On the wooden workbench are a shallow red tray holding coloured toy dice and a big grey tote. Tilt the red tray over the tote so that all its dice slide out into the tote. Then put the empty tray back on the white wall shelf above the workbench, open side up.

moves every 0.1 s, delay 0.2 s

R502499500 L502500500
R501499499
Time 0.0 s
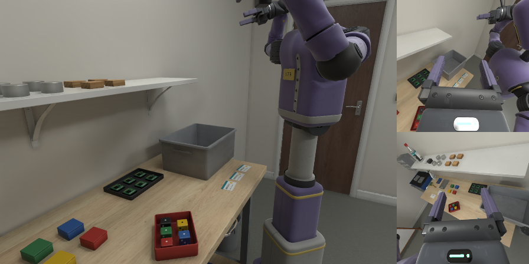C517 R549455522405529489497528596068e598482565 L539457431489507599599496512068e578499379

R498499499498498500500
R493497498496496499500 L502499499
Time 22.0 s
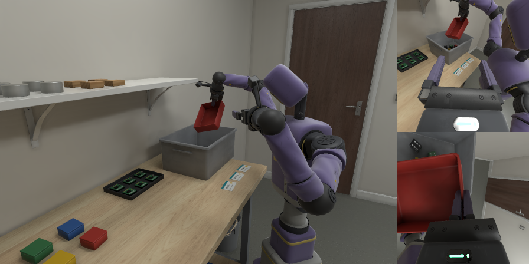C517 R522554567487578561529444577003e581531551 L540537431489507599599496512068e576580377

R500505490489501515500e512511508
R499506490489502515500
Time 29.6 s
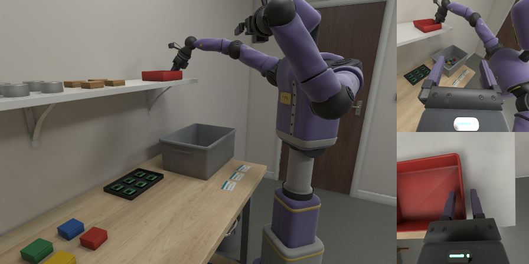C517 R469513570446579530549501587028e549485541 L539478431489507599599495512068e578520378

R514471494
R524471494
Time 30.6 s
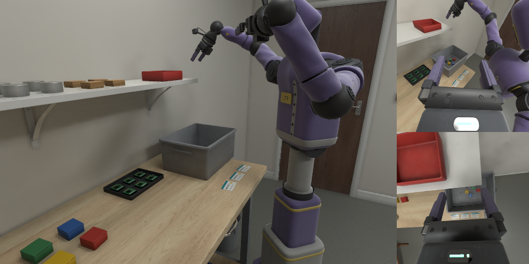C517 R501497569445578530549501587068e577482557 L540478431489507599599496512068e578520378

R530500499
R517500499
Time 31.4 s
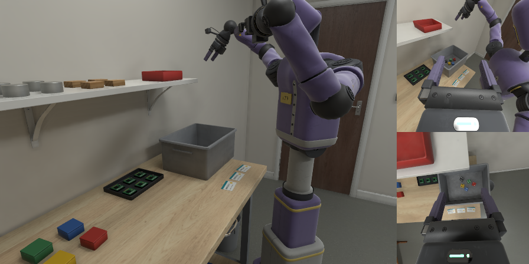C517 R516496569446579530549501587068e590487561 L539478431489507599599495512068e577520379

R503500499
hold
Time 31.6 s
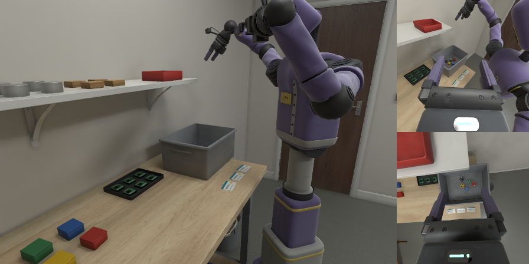C517 R516496569446579530549501587068e590487561 L539478431489507599599496512068e577520378

hold
hold
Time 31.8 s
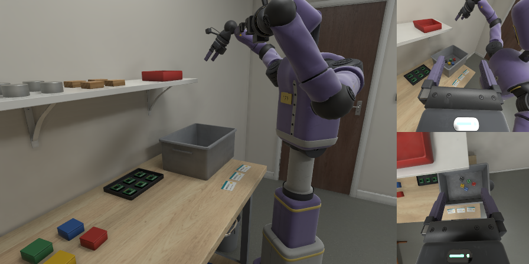C517 R516496569446579530549501587068e590487561 L539478431489507599599496512068e577520379

hold
hold
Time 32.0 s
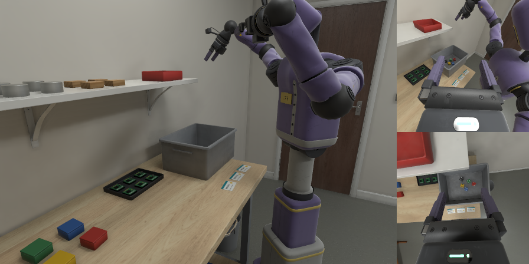C517 R516496569446579530549501587068e590487561 L539478431489507599599495512068e577520379

hold
hold
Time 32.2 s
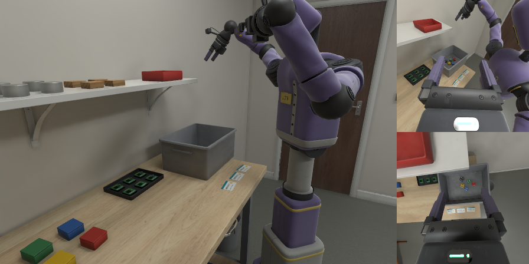C517 R516496569446579530549501587068e590487561 L539478431489507599599496512068e577520379

hold
hold
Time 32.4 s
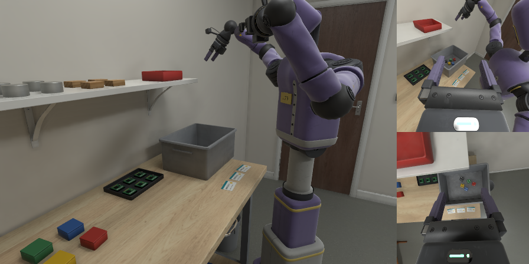C517 R516496569446579530549501587068e590487561 L539478431489507599599496512068e577520379

done
